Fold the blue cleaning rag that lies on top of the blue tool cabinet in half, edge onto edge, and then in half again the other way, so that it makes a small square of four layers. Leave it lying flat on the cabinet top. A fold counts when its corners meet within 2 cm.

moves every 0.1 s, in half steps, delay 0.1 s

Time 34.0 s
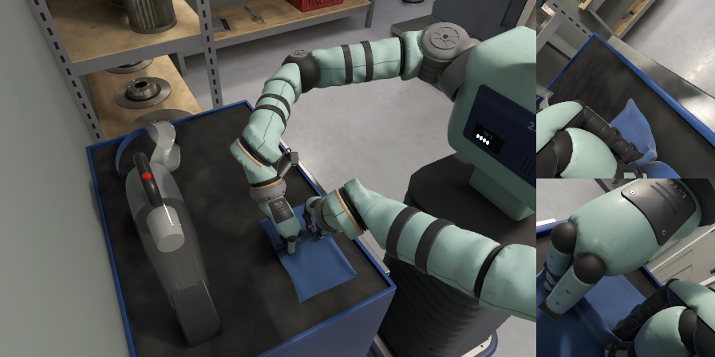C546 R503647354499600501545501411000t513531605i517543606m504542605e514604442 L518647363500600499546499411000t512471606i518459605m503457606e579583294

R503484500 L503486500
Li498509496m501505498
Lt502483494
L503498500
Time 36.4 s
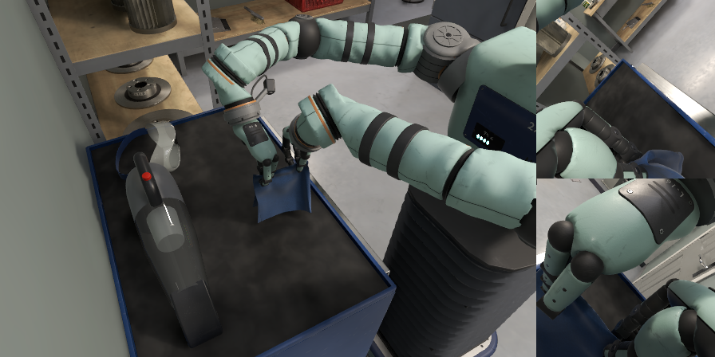C546 R493620374500600501546500411000t513531605i517543606m504542605e515590455 L508620383500600499546499411000t512470606i518458605m504457606e572571314

hold
hold
hold
hold
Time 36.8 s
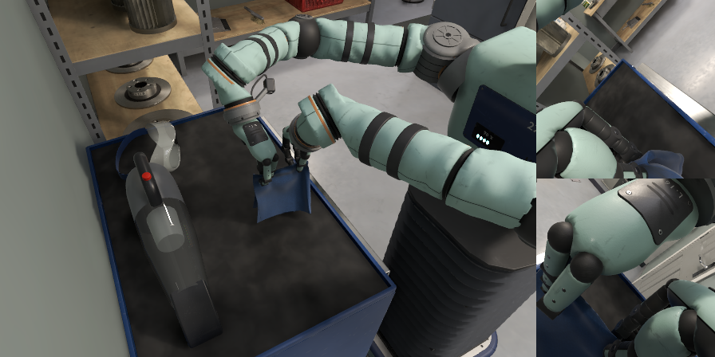C546 R493620374500600501546500411000t513531605i517543606m504542605e515590455 L508620383500600499546499411000t512470606i518458605m504457606e572571314

R503498500
hold
hold
hold
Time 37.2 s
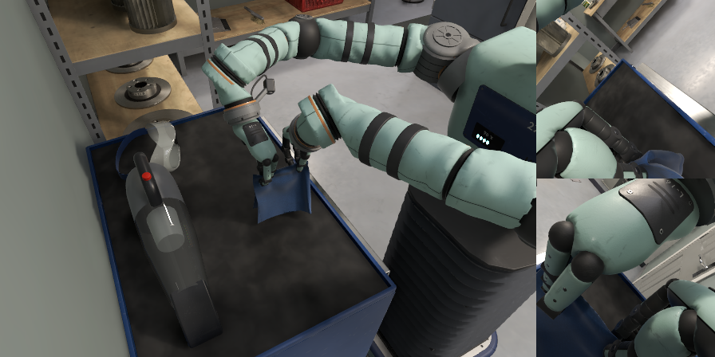C546 R493620374500600501546500411000t513531605i517543606m504542605e515590455 L508620383500600499546499411000t512470606i518458605m504457606e572571314

hold
hold
hold
hold
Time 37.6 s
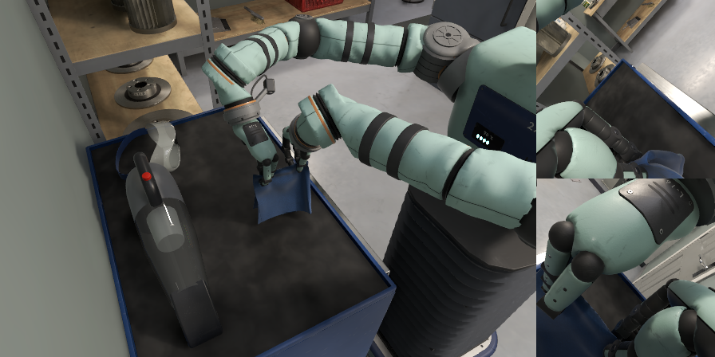C546 R493620374500600501546500411000t513531605i517543606m504542605e515590455 L508620383500600499546499411000t512470606i518458605m504457606e572571314

hold
R507502493 L508502494
R510508485 L512508487
R517516472 L517516472
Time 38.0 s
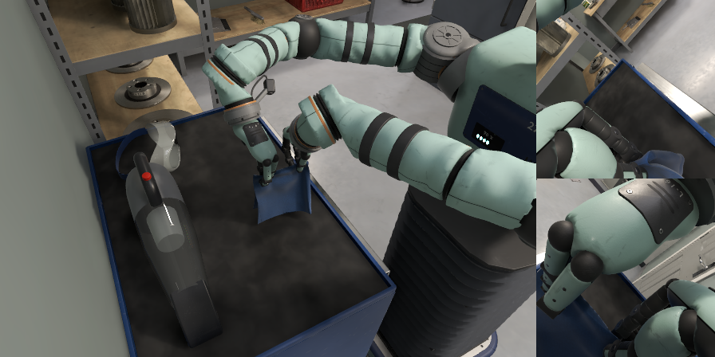C546 R493621374500600500546500411000t513531605i517543606m504542605e515590455 L509621383500600499546499411000t512470606i518458605m504457606e572572313

R523522459 L523524459
R528526447 L531528447
R533528441e496512459 L535528440
R535528440 L535528440
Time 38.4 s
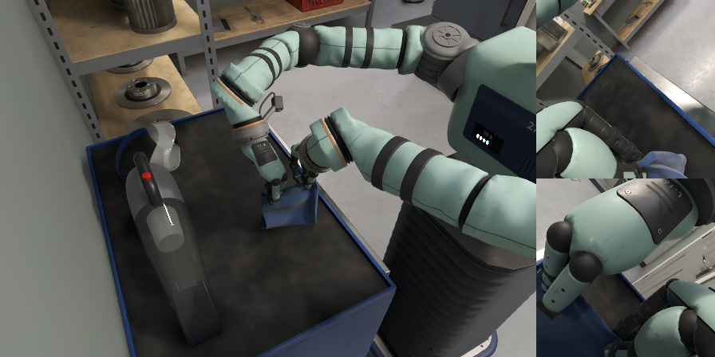C546 R497626366500600501546501411000t513531605i517543606m504542605e514593450 L513626375500600499546499411000t512470606i518458605m504457606e575574304

R535530440 L535530440e530512449
R532534443 L533534441
R531536444 L534538444
R530542449 L530542449
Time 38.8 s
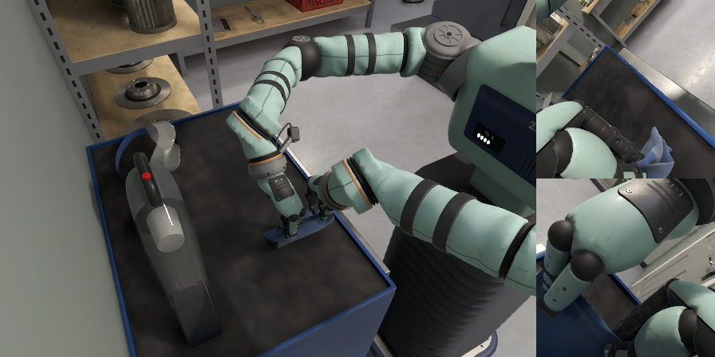C546 R504634352500600501546501411000t513531605i517543606m504542605e514596440 L520633361500600499546500411000t512470606i518458605m504457606e582576292

R527544454 L527544454500500497500
R522542463 L522542463
R517536475 L517536475
R509526487 L512526487
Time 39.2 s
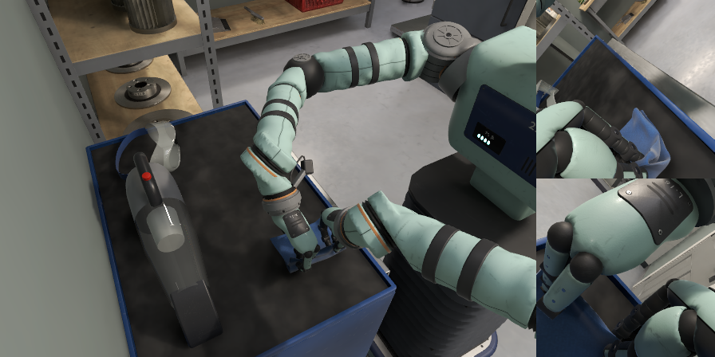C546 R510644342500600501546501411000t513531605i517543606m504542605e515602431 L525644351501600500546499411000t512470606i518458605m504457606e587582284

R505514494 L507516495
R504504498
L503498500
R501498501
